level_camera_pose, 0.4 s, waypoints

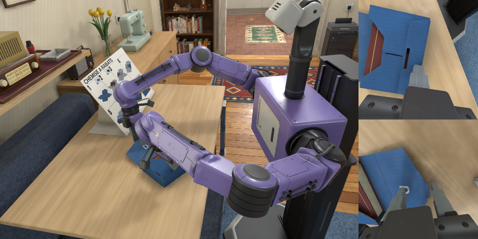R -208 654 879, 14 98 -15, -67 21 72, 52. L -61 624 685, 24 94 24, 69 1 -72, 0. Base. Camera 685, -4 54 84, 100 7 0
R448664470514598485433521572052 L485656421524594524569501428000 B500500500

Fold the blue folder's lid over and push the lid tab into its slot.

R449664469 L485657421525594524569500427004
